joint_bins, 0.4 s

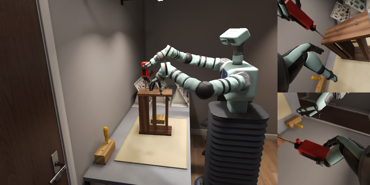R joints 99 26 -58 70 70 -67 -4, 630 65 551, 81 -20 -55, 25 97 2, 35, tips 9 15 104, 17 62 105, 4 63 104. L joints 71 64 -48 96 108 -77 29, 537 194 411, 4 -4 -100, -77 64 -6, 81, tips 12 11 103, 18 -87 105, 4 -90 106. Torso joints 369. Base. Camera 358 1479 821, 22 -93 -31, -98 -21 -4

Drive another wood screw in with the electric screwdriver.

125 127 127 126 125 132 127 63 127 128 127 128 128 127 129 128 129 128 127 128 126 128 128 127 255 128 128 128 128 128 128 128 128 128 128 128 128 128
